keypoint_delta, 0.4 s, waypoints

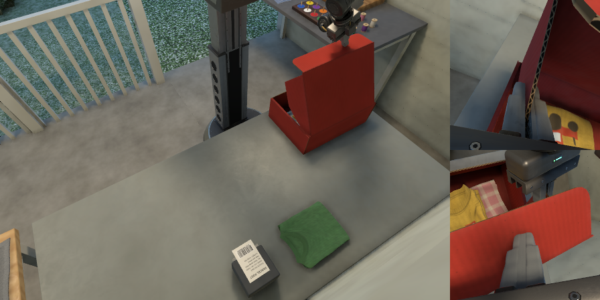R 441 619 935, 40 89 22, 78 -45 43, 0. L 533 741 978, 50 50 -71, -79 -8 -61, 3. Base. Camera 1777, -4 82 58, 100 5 0

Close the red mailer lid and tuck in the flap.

R497513513496504485503501489 L502497498496501499503502504 B500500500
